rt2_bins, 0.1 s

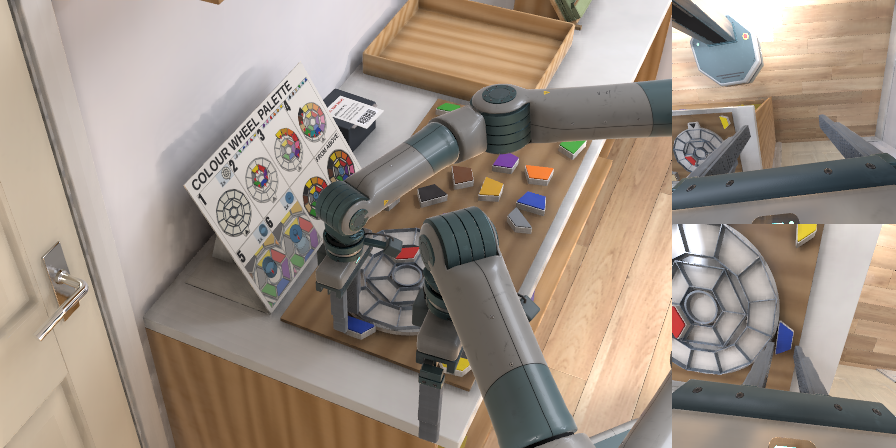R 667 146 48, 0 0 -100, 6 100 0, 37. L 404 447 334, 0 0 -100, 0 100 0, 128. Base. Camera 236 1160 1302, 29 -67 -68, -93 -38 -3

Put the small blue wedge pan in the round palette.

0 128 128 126 128 128 128 181 128 128 128 128 128 128 0 128 128 128
